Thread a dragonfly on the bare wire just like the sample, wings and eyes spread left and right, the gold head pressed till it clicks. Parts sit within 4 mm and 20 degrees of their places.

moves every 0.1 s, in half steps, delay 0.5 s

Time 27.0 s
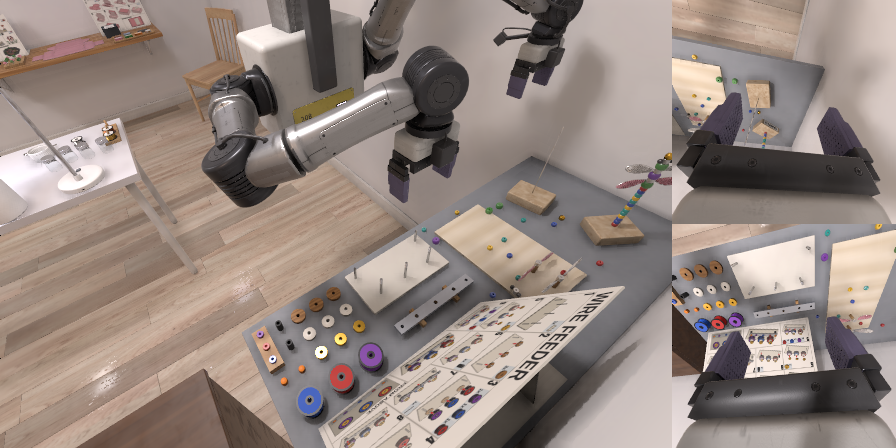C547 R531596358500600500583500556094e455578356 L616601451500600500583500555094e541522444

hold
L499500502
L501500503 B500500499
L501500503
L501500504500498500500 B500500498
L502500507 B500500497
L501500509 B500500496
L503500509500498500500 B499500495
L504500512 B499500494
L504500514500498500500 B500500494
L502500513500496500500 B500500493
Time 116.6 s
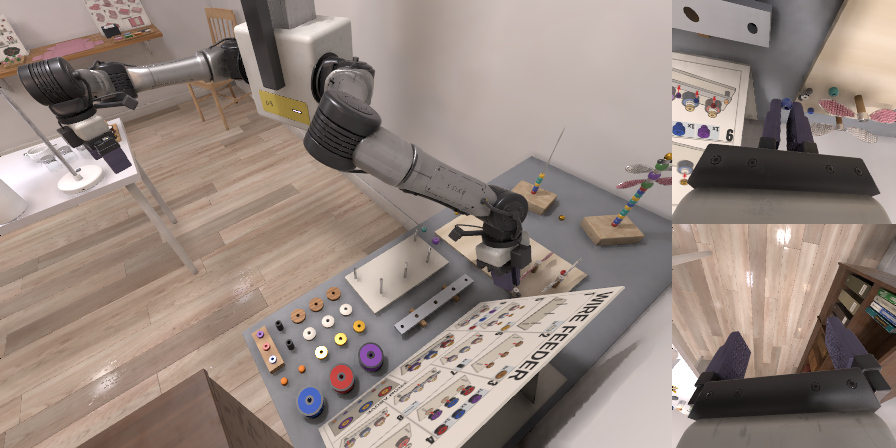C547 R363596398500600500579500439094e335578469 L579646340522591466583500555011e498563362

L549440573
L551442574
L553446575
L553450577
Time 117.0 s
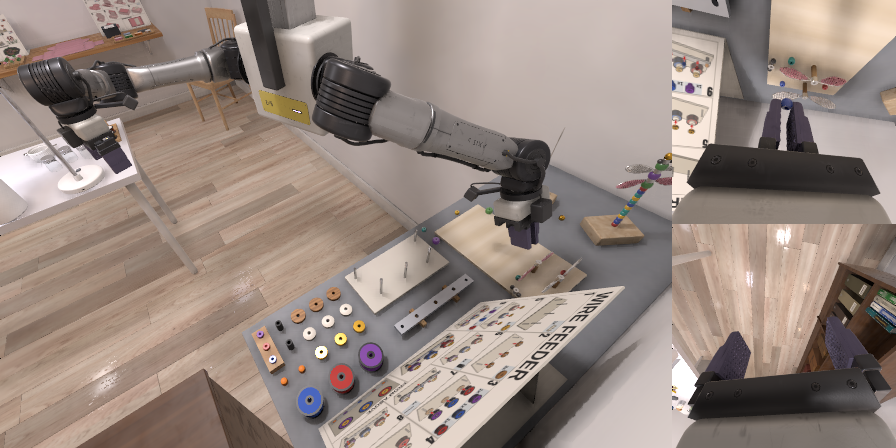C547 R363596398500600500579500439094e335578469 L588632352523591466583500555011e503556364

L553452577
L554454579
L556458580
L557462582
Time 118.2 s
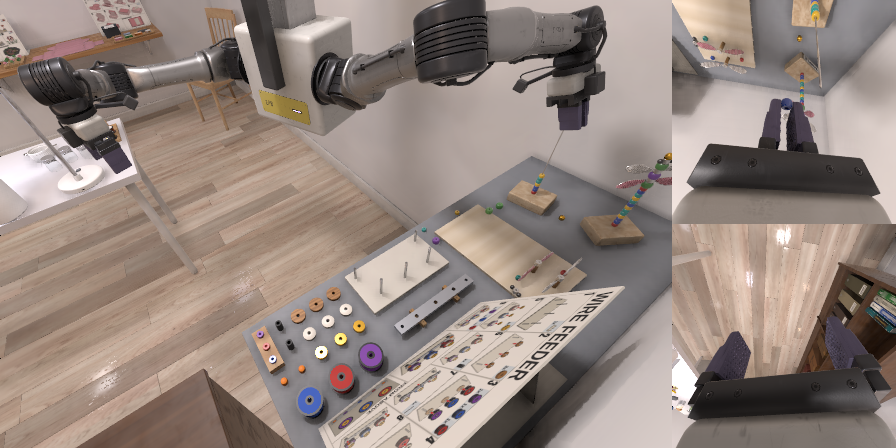C547 R363596398500600500579500439094e335578469 L622600404522591466583500555011e542545378

L500502500
L500506500
L500508500
L500508500
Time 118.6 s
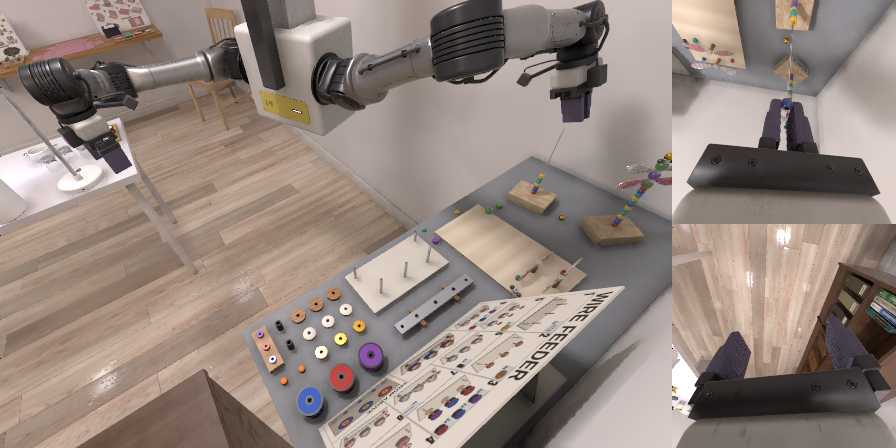C547 R363596398500600500579500439094e335578469 L626601409522591466583500555011e548546381

L500510500
L500510500
L500510500
L500510500
L499510502
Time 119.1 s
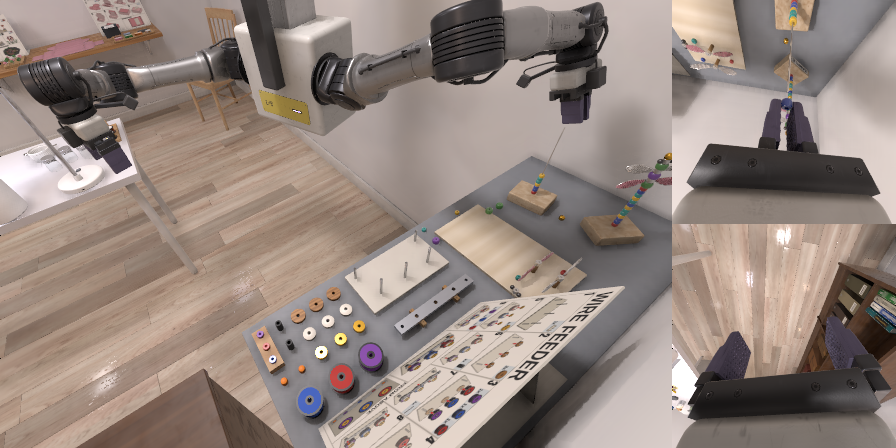C547 R363596398500600500579500439094e335578469 L626602409523591466583500555011e548546381

L499510502
L500510500
L500512500
L498508499
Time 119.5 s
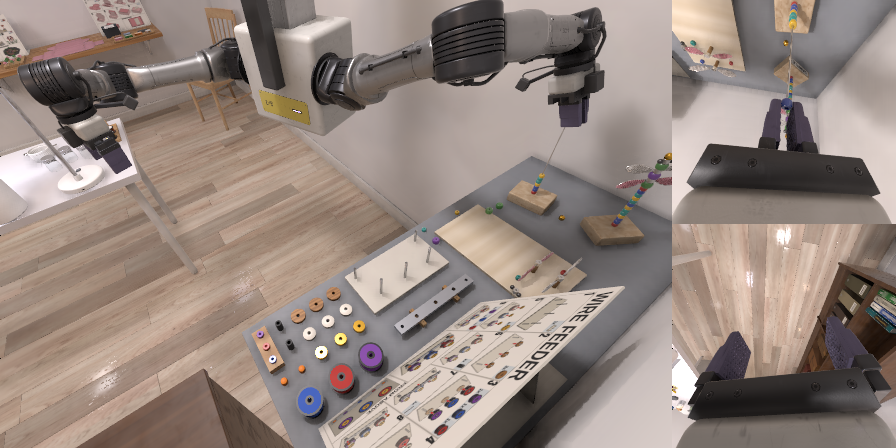C547 R363596398500600500579500439094e335578469 L626604409522591466583500555011e548547381

hold
L500500500
hold
hold
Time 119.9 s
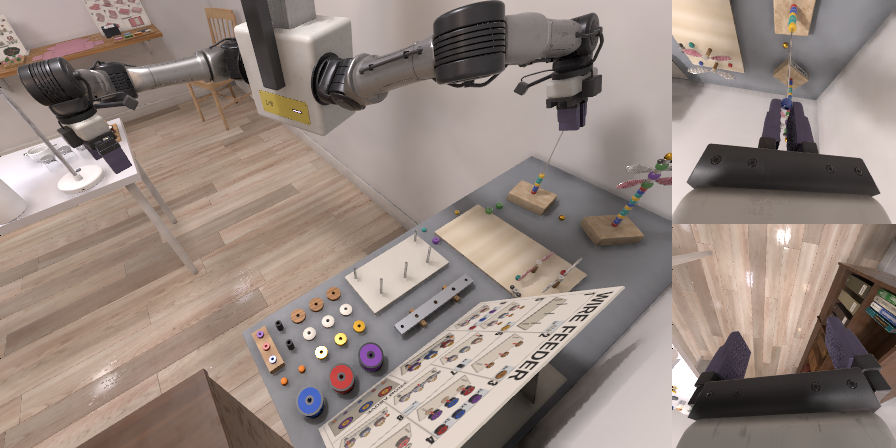C547 R363596398500600500579500439094e335578469 L626606409523591466583500555011e549547381

L500512500
L500528500
L500544500
L500552500
L500546500
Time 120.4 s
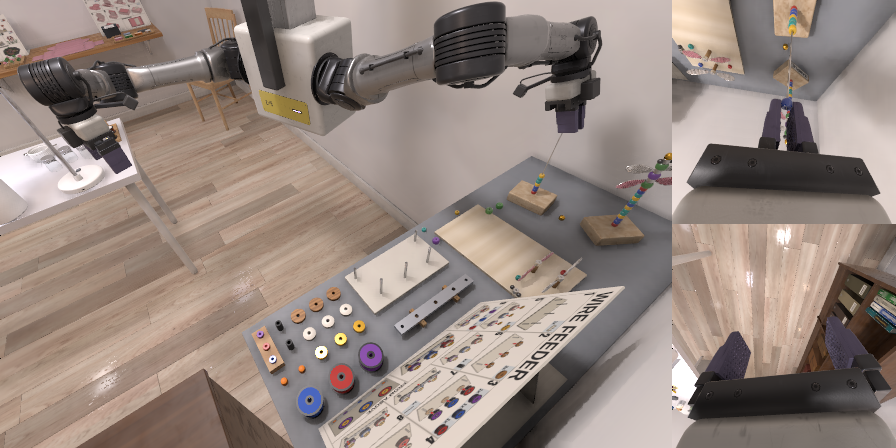C547 R363596398500600500579500439094e335578469 L626607409523591466583500555011e549547381

L500534500500500500510
L500518500
hold
hold
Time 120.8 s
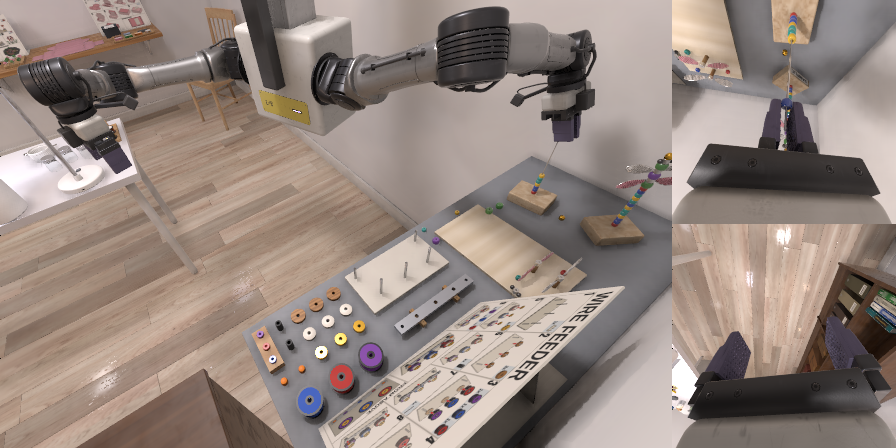C547 R363596398500600500579500439094e335578469 L626614409522591466583500555011e550549381

L500496500
L500480500
L500460500
L500434500
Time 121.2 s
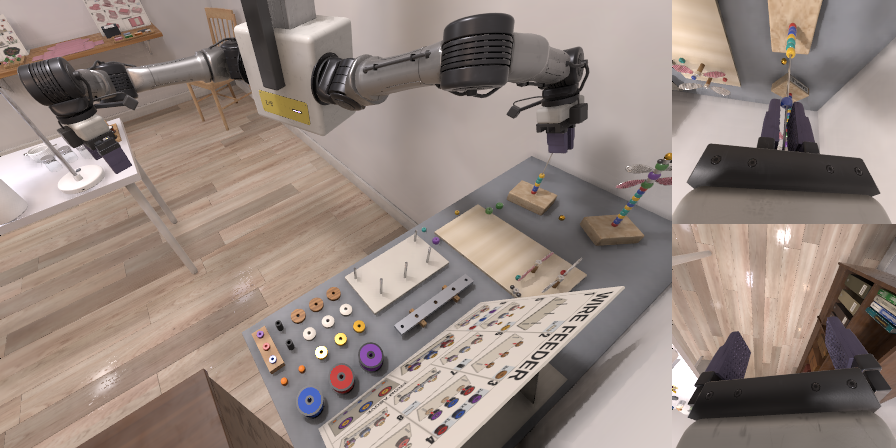C547 R363596398500600500579500439094e335578469 L626621409522591466583500555018e552551381

L496420499
L473436493502506501500
L448464487504514501500
L432494482505524504500
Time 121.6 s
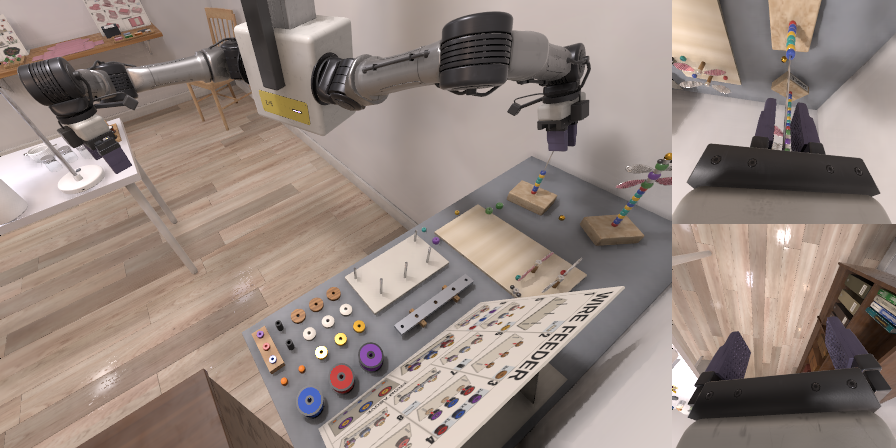C547 R363596398500600500579500439094e335578469 L626616409522591466583500555021e551550381

L429514480507532504500
L428522482509536505500
L430524483509536503500
L432528484509536503500
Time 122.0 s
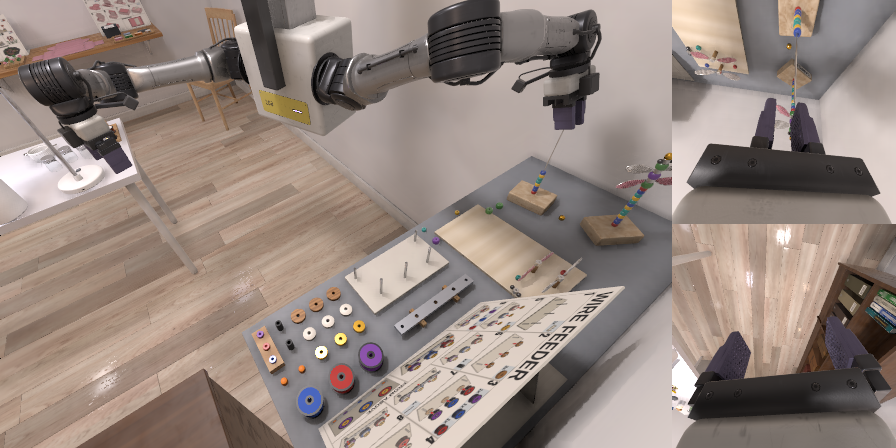C547 R363596398500600500579500439094e335578469 L622603408521592466585500552021e546546380

L432530484509536503500
L434532484510536501500
L434532484510536501500
L435534485510534501500
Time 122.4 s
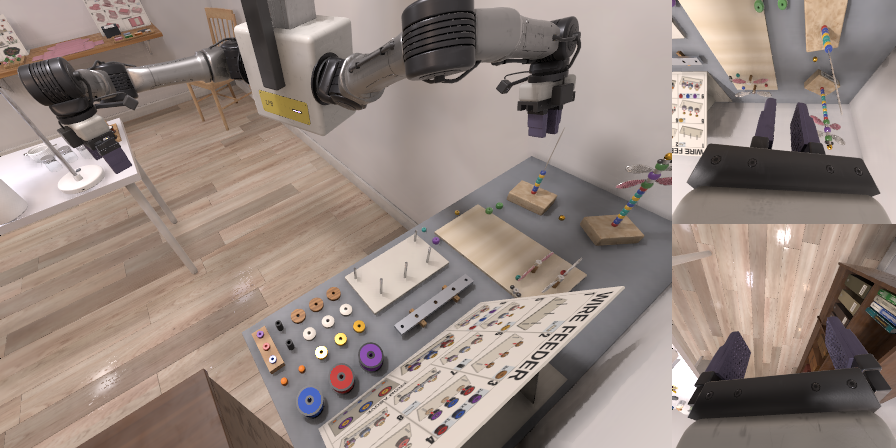C547 R363596398500600500579500439094e335578469 L606606404511594468595500530021e536542377

L435536485508534501500
L437538487509536499500
L437538485509536499500
L439540486509536499500
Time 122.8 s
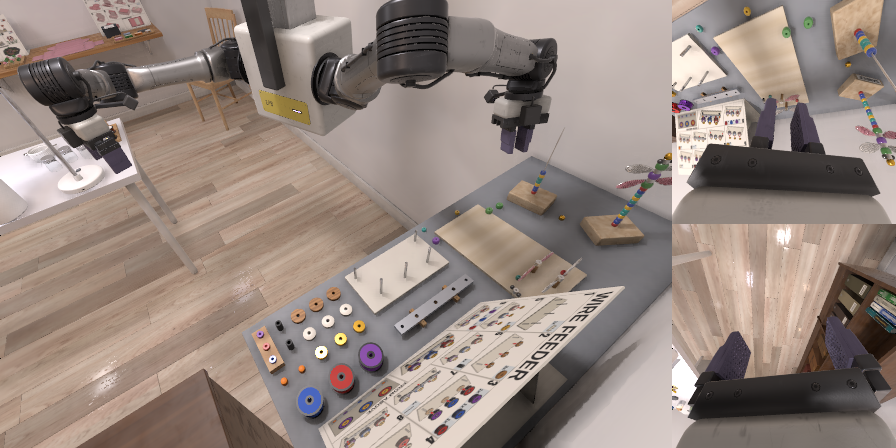C547 R363596398500600500579500439094e335578469 L591613400502596473600499503021e525542374

L441542487509536497500
L443542487510534495500
L443544487509534497500
L445546488508536496500
